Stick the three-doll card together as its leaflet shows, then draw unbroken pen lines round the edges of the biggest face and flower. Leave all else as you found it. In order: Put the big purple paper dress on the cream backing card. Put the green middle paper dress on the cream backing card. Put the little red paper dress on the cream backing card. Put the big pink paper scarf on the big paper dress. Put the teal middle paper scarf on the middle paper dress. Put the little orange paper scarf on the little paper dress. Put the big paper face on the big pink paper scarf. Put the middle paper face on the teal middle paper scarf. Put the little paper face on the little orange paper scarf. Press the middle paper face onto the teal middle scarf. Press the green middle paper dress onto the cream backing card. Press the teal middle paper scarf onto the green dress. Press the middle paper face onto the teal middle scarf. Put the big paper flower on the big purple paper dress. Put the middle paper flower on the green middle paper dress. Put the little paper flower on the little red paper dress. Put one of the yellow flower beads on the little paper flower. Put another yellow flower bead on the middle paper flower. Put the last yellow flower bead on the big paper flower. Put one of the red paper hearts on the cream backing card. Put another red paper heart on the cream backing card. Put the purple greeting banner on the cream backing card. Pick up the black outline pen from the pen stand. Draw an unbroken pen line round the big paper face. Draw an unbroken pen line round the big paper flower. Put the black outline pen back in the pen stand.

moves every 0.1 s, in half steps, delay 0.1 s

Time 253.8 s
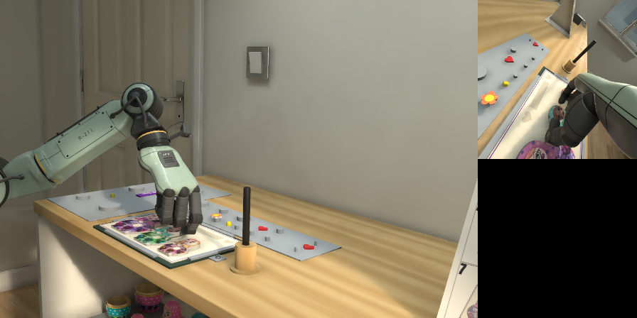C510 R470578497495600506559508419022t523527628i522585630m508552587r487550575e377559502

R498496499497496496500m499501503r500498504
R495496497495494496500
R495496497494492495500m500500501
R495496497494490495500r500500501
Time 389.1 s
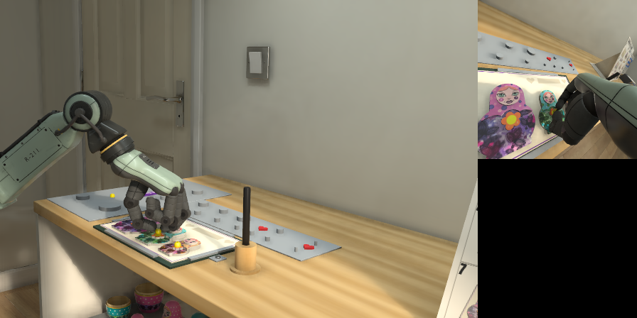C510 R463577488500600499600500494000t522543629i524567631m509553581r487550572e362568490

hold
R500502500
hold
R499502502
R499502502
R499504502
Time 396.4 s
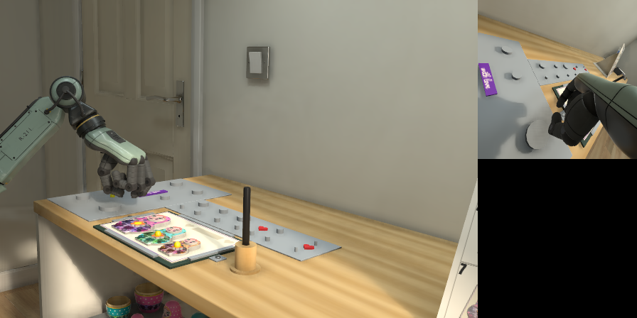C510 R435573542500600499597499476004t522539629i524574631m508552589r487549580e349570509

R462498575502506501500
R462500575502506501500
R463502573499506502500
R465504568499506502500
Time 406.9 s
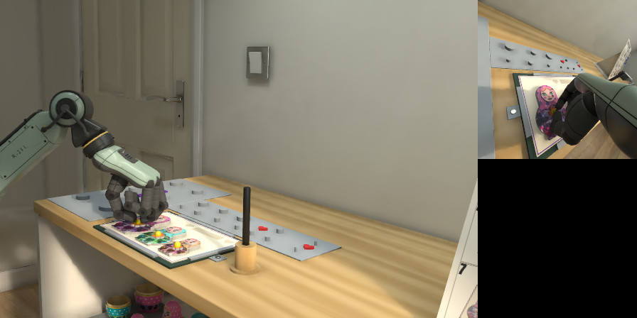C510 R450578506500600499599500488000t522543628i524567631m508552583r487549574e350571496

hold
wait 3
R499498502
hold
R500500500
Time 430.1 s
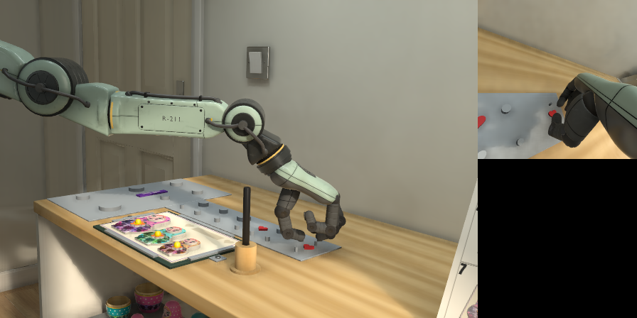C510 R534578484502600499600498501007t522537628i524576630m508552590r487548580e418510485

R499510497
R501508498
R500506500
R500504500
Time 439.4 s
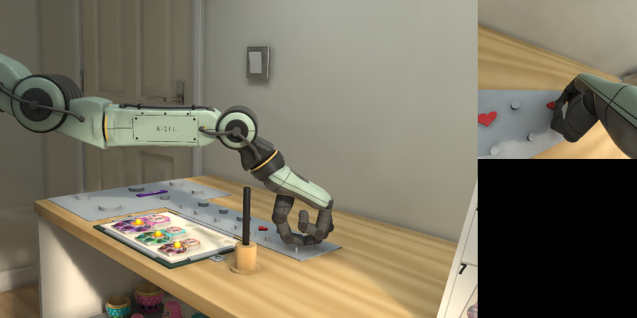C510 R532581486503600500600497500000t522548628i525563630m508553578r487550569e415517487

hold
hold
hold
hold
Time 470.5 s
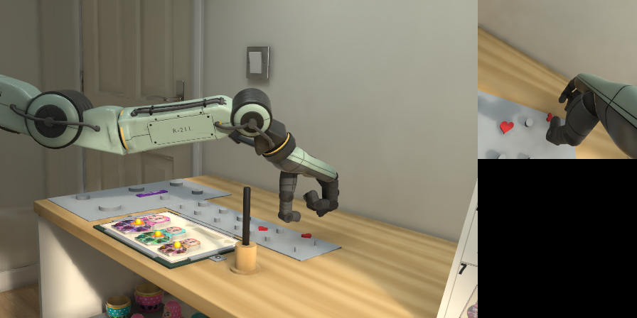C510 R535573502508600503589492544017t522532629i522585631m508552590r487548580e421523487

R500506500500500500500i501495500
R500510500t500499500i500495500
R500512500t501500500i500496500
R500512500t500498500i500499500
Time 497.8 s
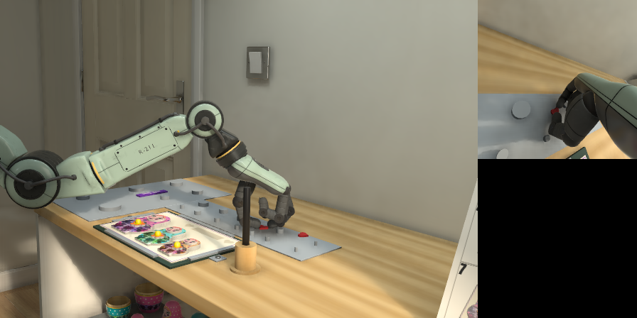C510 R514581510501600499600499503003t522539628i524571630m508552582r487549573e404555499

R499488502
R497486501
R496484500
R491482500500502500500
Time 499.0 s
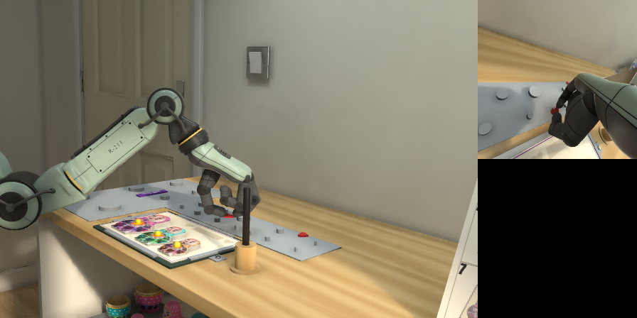C510 R492576511501600500599499489003t522539628i524571630m508552582r487549573e391569501

R436500498499514502500
R445502500499512502500
R453502502501508503500
R460502501501508503500
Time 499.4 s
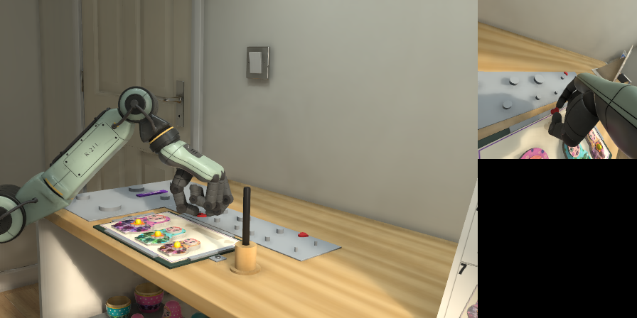C510 R480576511502600500598498480003t522539628i524571630m508552582r487549573e384575502

R471506499499506502500
R482512500
R491512500499502502500
R497510501
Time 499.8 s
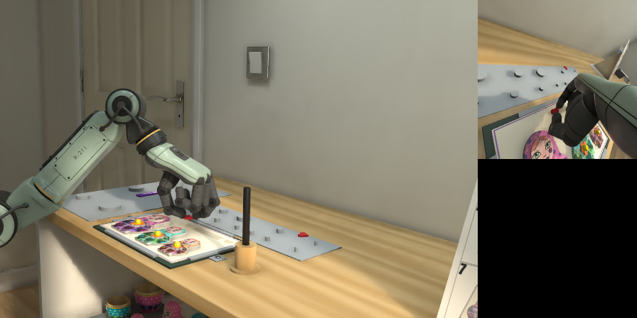C510 R475578511501600499597499477003t522539628i524571630m508552582r487549573e380577502

R500510500
R500508500
hold
hold
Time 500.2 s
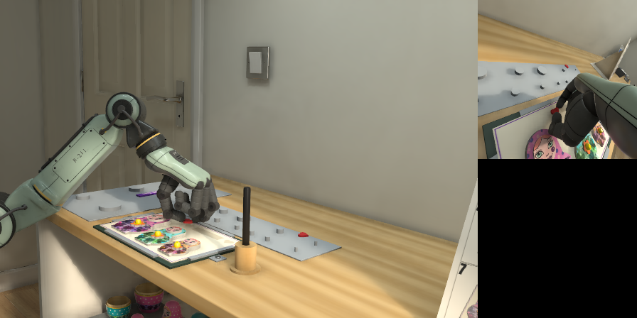C510 R475579511501600499597499477003t522539628i524571630m508552582r487549573e379578502

hold
R500500500
hold
R501502498
R501504498
hold
R502502501500502500500
R502502501
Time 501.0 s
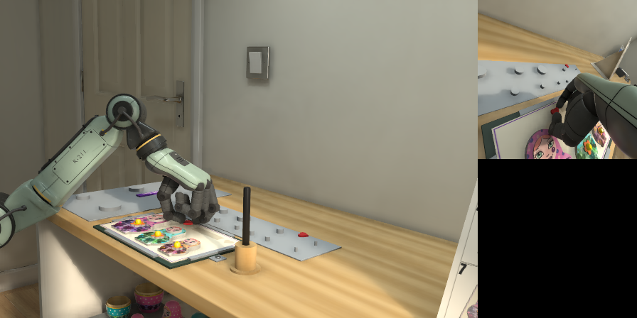C510 R475580511501600499597499477003t522539628i524571630m508552582r487549573e379578502

R502502501
hold
hold
hold
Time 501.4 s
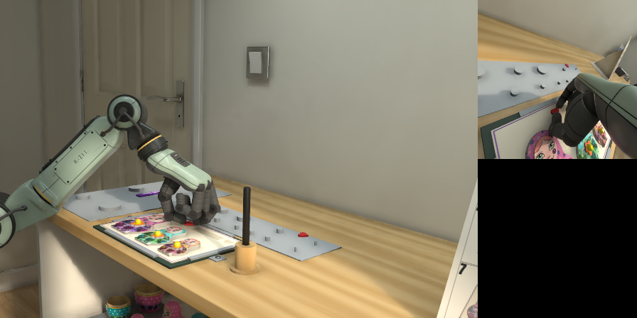C510 R476580511501600499597499476003t522539628i524571630m508552582r487549573e379578502

R498500499
R499502497
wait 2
R499502502
hold
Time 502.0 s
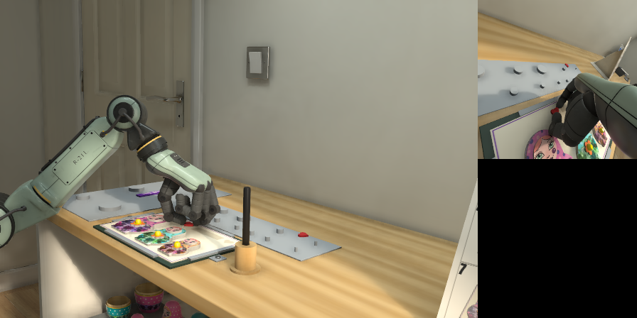C510 R476581511501600499597499476003t522539628i524571630m508552582r487549573e379578502

R500504500
R500506500
hold
R500506500
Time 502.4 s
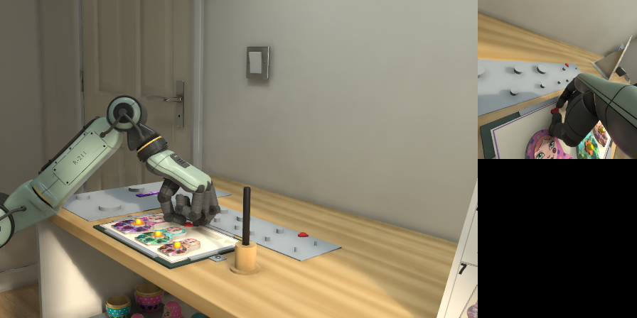C510 R476581511500600500597499476003t522539628i524571630m508552582r487549573e379578502

hold
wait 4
Rt501501500
R500504500m500500501
R500502500r500500501
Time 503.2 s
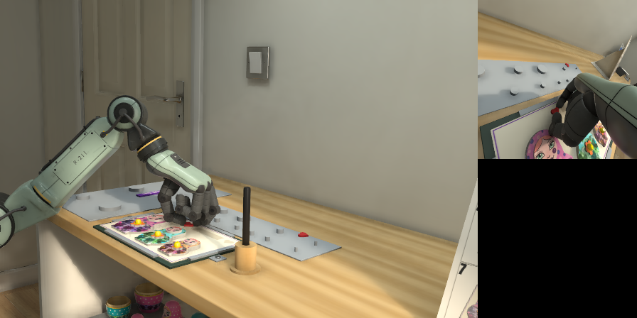C510 R476581511500600500597500476003t522539628i524571630m508552582r487549573e379578502

Ri500498500
R498500499m500500501r500500501
Rr500500501
R500500500m500500501
hold
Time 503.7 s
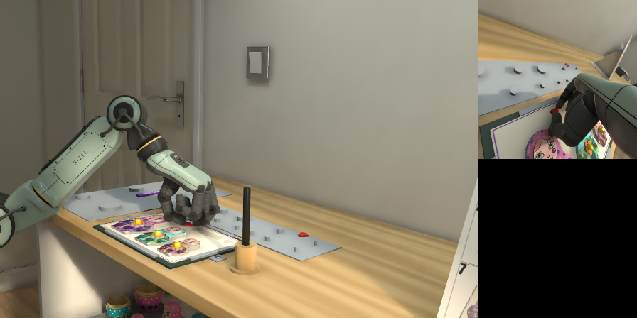C510 R476580510501600499597499476003t522539629i524570631m508552584r487549574e379578502

hold
R500498500
R499498502
R499498502
hold
Ri500497499m500500501r500500501
hold
hold
R500498500
hold
hold
R498498499
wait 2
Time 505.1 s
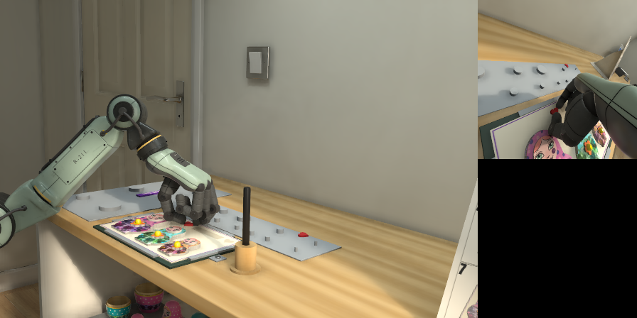C510 R476580510501600499597499476003t522539629i524570631m508552584r487549575e379578502

hold
hold
R500502500
hold
R499502502
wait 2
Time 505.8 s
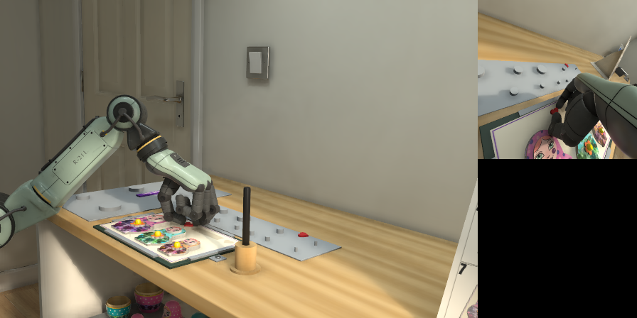C510 R476580511501600499597499476004t523538629i524571631m508552585r487549575e379578502

Rt500501500i500499499
Rt501500500i500499500
Rt500499500i500501500
hold
Rt500498500i500502500
Rt500498500
Rt500498500i500502500
Rt500498500
hold
R500502500
Rt500498501
R498500499
R498498499
R498496499
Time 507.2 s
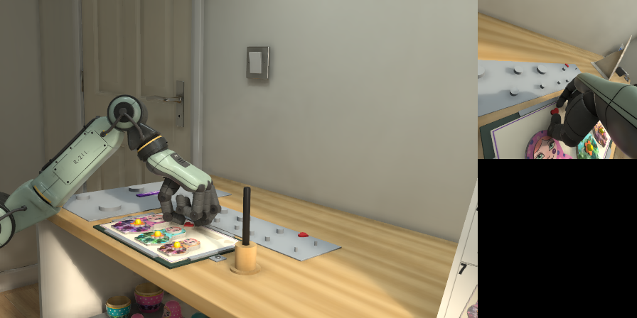C510 R476580510500600499597499476007t523536629i524573631m508552585r487549575e379578502

R500492500
R500490500
Rt500501500i500502500m500500502r500500502
R500498500t500502499m500500503r500499503
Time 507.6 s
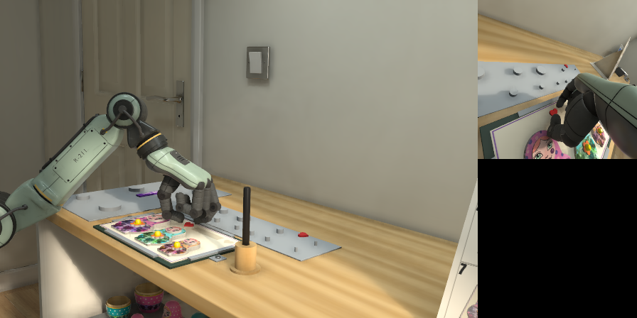C510 R476579510501600499597499476009t523535629i524574631m508552585r487549575e380577502

Rt500503499i500501499m500500504r500499503
hold
Rr500500501
R500494500r500500501
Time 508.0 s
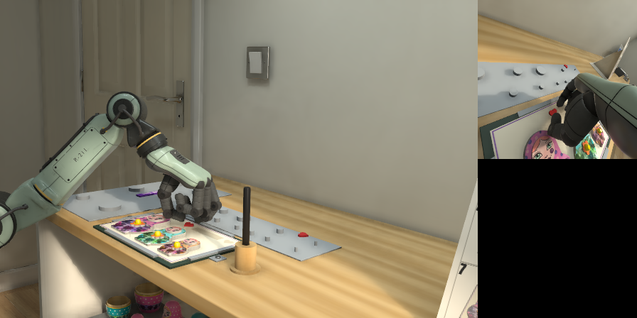C510 R476579510501600499597499476007t523537628i524575630m508552589r487548579e380577502

R500480500e502482501
R500466500e500466500
R500458500m500500501e500458500
R500462500e498460499
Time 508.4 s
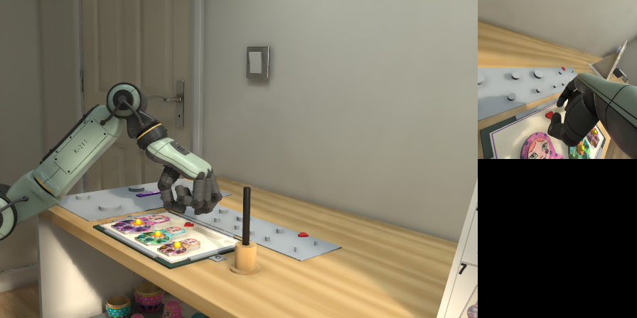C510 R476572510501600499597499476006t523538628i524575630m508552589r487548579e380571502

R500474500e498468499
hold
hold
hold
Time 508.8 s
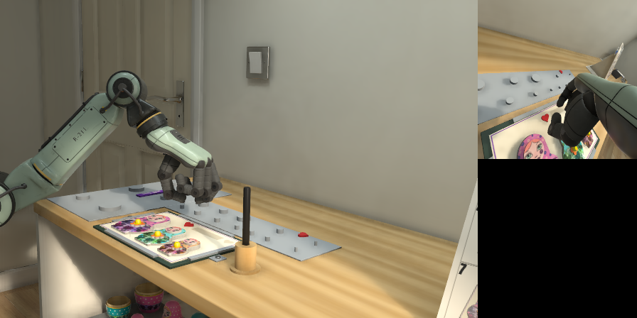C510 R476569510501600499597499476006t523538628i524575630m508552590r487548580e380567502

hold
hold
R504498500500498500500t499498500i499502500
R512500499500496500500
R520502496500494500500
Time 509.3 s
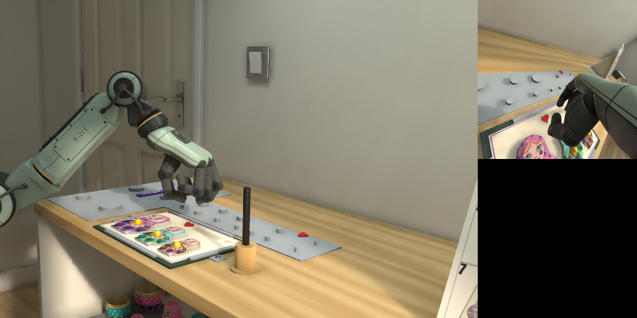C510 R477569510501600499597499477008t522537628i523576630m508552590r487548580e381567502

R527502495500492500500
R538502494500490500500
R548506492500486500500
R560506491501482498500
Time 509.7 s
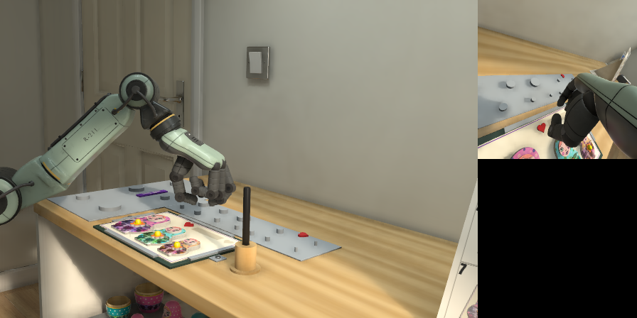C510 R485570509500600499599500486009t522536628i523577630m508552590r487548580e386563500

R567506490501482498500
R570504489501482498500
R570504489501480498500
R569506491499480497500
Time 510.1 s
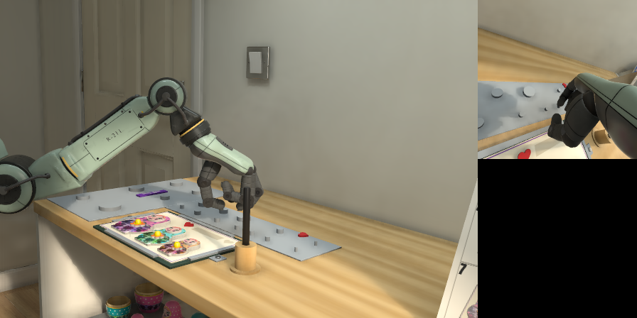C510 R500571507499600499600501500009t522536628i523577630m508552590r487548580e395555497

R571508492499480497500
R571506492501480498500
R569504491502482496500
R565506489500482496500
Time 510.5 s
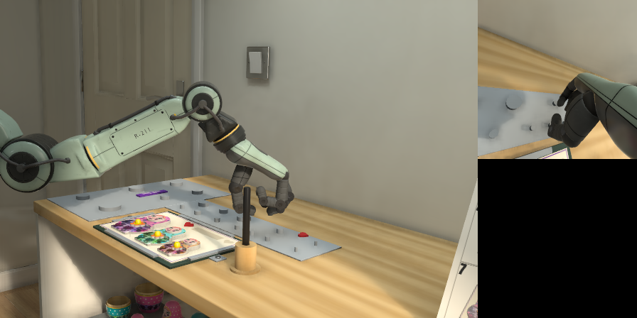C510 R516573505499600499599501515009t522536628i523577630m508552590r487548580e406543494

R560506491499484497500
R553504492501486498500
R544504492502488496500
R539506492502490496500
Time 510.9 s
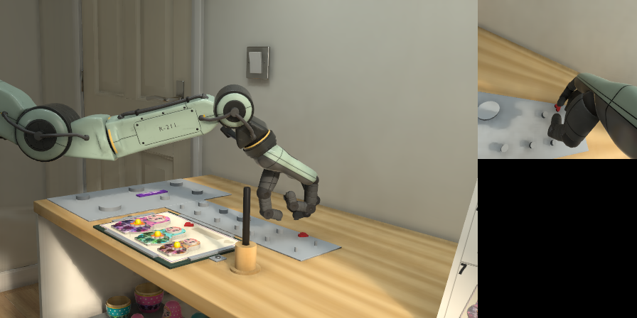C510 R528574503499600499596501527009t522536628i523577630m508552590r487548580e415528491

R531510495499492497500
R523512498499492497500
R515516501
R507514499
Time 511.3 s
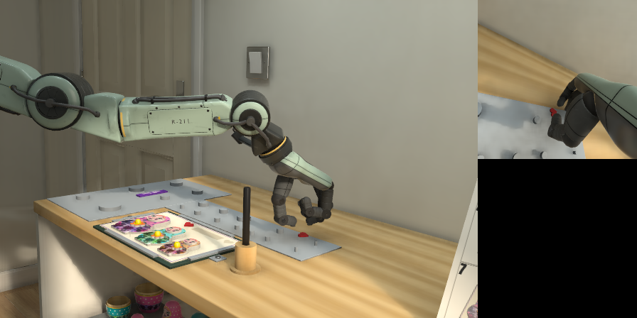C510 R533577502500600499595500532009t522536628i523577630m508552590r487548580e421514490

R502512501
R500510500
hold
hold
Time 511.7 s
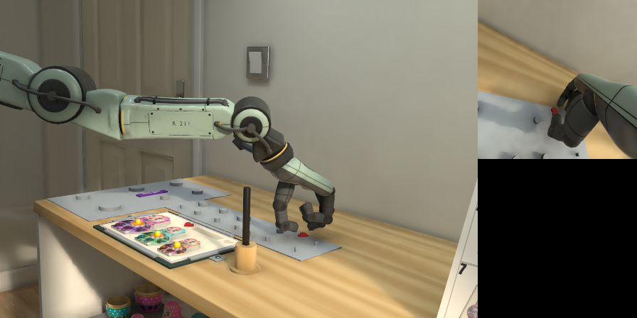C510 R533579502501600499595500532009t522536628i523577630m508552590r487548580e421514490

R500500500
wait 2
R500500500
R500502500
R501502498
R501504498
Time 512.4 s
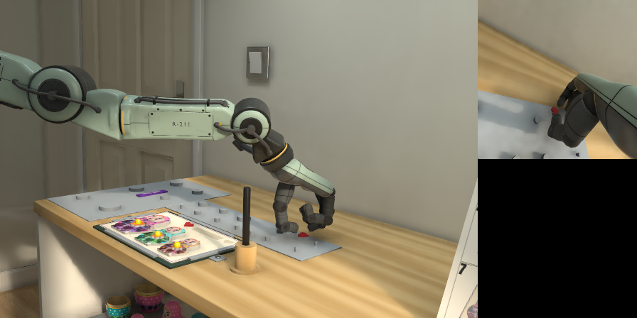C510 R533580502501600499595500532009t522536628i523577630m508552590r487548580e421513490

R501504498
R500506500
hold
R500502500
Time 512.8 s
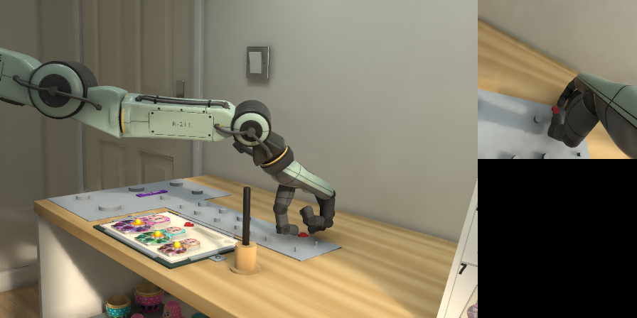C510 R534581502501600499595500532009t522536628i523577630m508552590r487548580e422511490

hold
hold
hold
R499500502
hold
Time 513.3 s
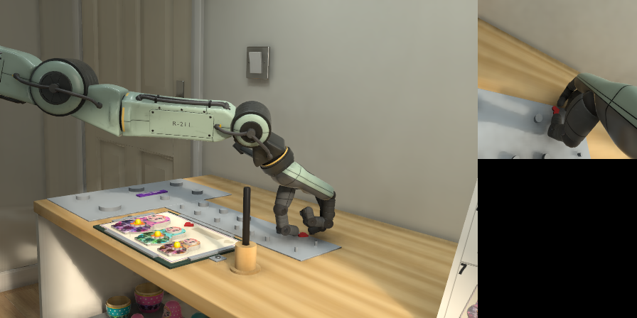C510 R534581502501600499595500532009t522536628i523577630m508552590r487548580e422510490

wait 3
Rt500503500i500497500
Rt500504500i500495500
hold
Ri500495500
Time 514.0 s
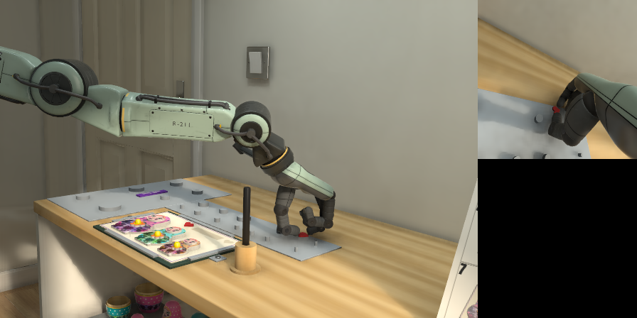C510 R534581502501600499595500532004t522539628i524573631m508552590r487548580e422510490

Rt500497500i500495500
Ri500499499
Rt501500499i501498498m500500498r500500498
Rm500500496r500500497
Rr500500496
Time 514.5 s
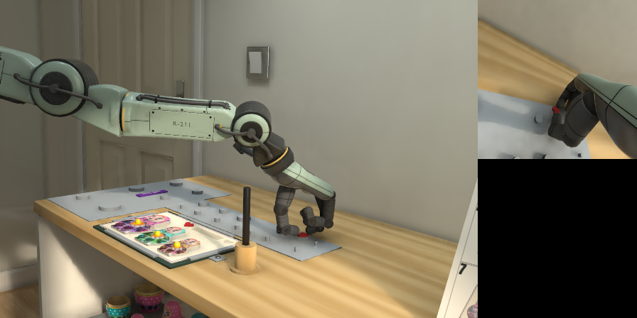C510 R534581502501600499595500532005t522538628i524571630m508552589r487548578e422510490

Rt500501500i500498500m500500496
Rm500500497r500501497
Rt500501500m500500497
Rt500502501i500499501m500500505r500500505
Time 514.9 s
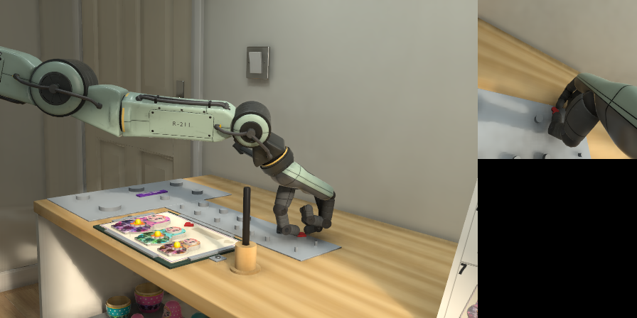C510 R534581502501600499595500532002t523539628i525569630m508552584r487549574e422510490

Rt499505501i500496501
hold
Rt500497500i499507499
Rt501493500i499512498
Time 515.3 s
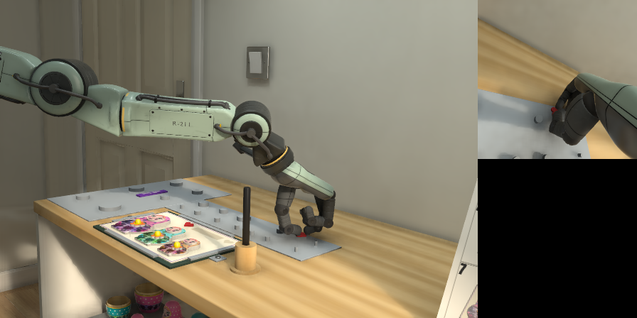C510 R534581502501600499595499532000t522543629i524567632m508552589r487549580e422510490

Rt501492501
Rt500494501i500504500
Ri500499501
hold
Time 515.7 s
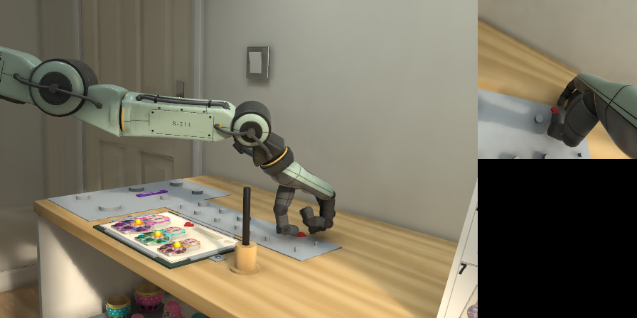C510 R534581502501600499595500532011t523535629i524578630m508552589r487549580e422510490

Rt500501500
hold
hold
R497498501
R496498500
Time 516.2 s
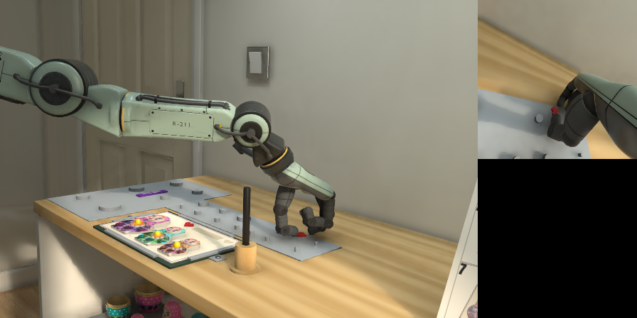C510 R534581502501600499595499532010t522535629i524577631m508552589r487549580e421512490

R495502502
R495500502
R495502502
R499502502
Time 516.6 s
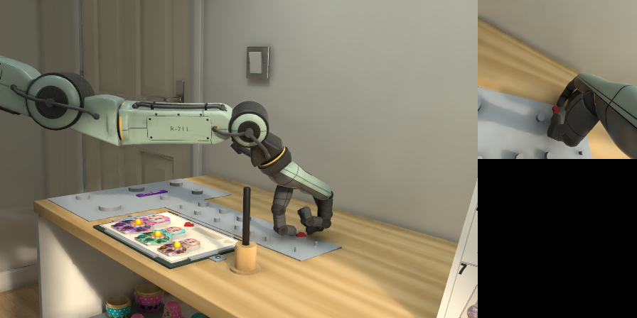C510 R532581502501600499595500532010t522535629i524577631m508552589r487549580e420517490

R500502500
hold
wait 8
Rt500503500i500496500
Rt500504500i501495500
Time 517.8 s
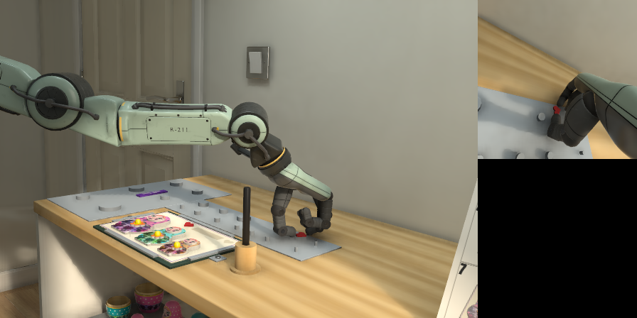C510 R532582502501600499595500532009t522536629i524576631m508552589r487549580e420517490

Ri501495500
Rt500503500i501495500
Ri500500499
R497502501t500499500
Rt500499499i500497499m500500499r500500499
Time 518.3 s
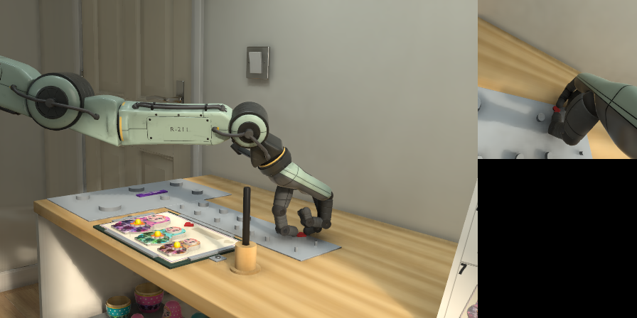C510 R533582502501600499595500532003t522540629i524572631m508552589r487549580e420517490

Rt500499499i500496499m500500497r500500497
Rm500500496r500500496
R498502499m500500496r500500496
Rm500500497
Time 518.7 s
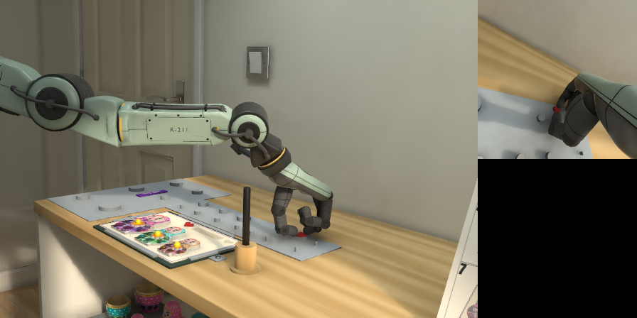C510 R533582502501600499595499532004t522539628i524572631m508552586r487549576e420517490

Rm500500498r500501498
hold
Rm500500499
Rr500500499
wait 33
R498500499
hold
hold
hold
hold
hold
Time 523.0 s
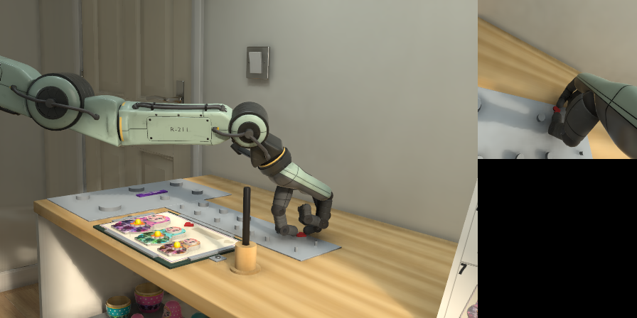C510 R533582502501600499595500532004t522539628i524572631m508552583r487549573e420517490

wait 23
R500498500
hold
hold
Rt500502499i500497499
hold
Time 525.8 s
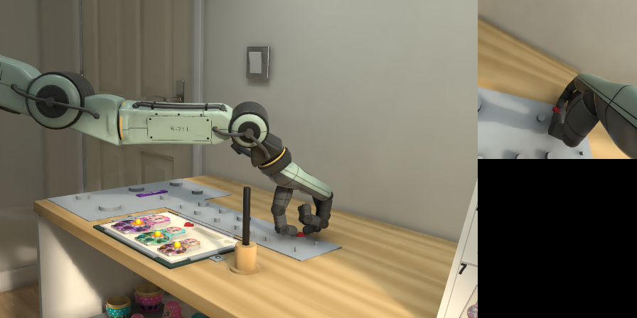C510 R533581502501600499595500532004t522538628i524570630m508552582r487549573e420516490

hold
hold
R500498500
hold
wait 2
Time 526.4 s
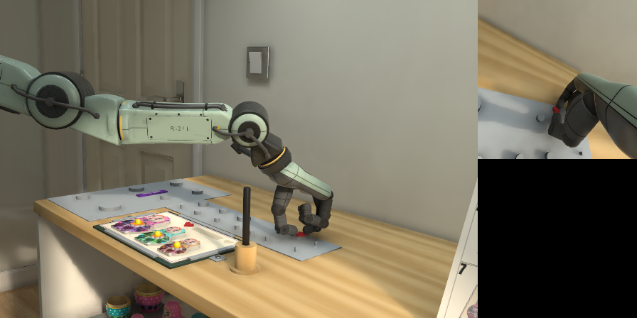C510 R533581502501600499595500532004t522538628i524570630m508552582r487549573e420516490

R498498499
hold
R500498500
hold
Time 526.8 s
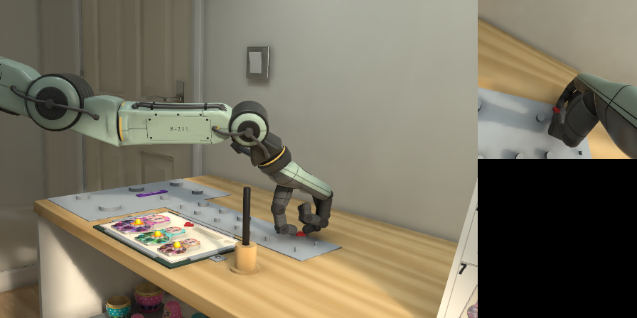C510 R533581502501600499595500532004t522538628i524570630m508552582r487549573e420517490

hold
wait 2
R500494500
R499490502
R499488502
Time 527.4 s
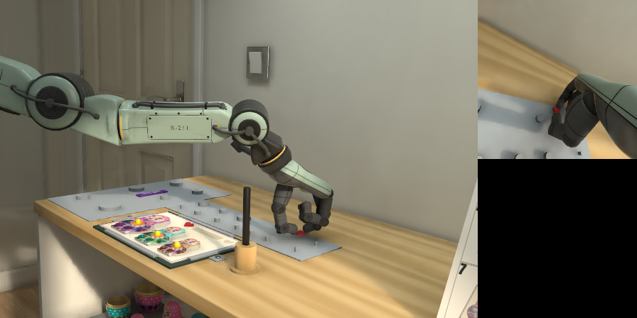C510 R533580502501600499595499532004t522538628i524570630m508552582r487549573e420517490

R499488502
R498484499500502500500
R495484497500506500500
R491488496500512500500
